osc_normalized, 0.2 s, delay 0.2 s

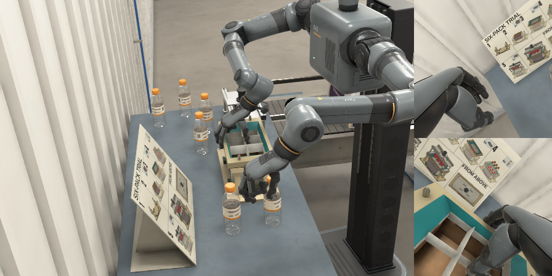R 460 -1 939, -2 -2 -100, 99 -14 -1, 76, tips 17 2 125, 28 95 126, 6 94 125, -14 43 57. L 541 539 1101, 0 -1 -100, -98 18 0, 26, tips 17 -26 124, 25 -68 125, 6 -68 124, -13 -40 66. Base. Camera 864 1547 1877, -17 -85 -50, -97 24 -8

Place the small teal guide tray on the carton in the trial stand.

[0.000, 0.000, 0.000, 0.000, 0.000, 0.000, -0.28, -0.002, -0.011, 0.000, 0.000, 0.000, 0.000, 0.000, 0.007, 0.001, 0.000, 0.000, 0.000, 0.000, 0.000, 0.000, 0.000, 0.000, 0.000, 0.46, 0.000, 0.000, 0.000, 0.000, 0.000, 0.000, 0.000, 0.000, 0.000, 0.000, 0.000, 0.000, 0.000, 0.000, 0.000]
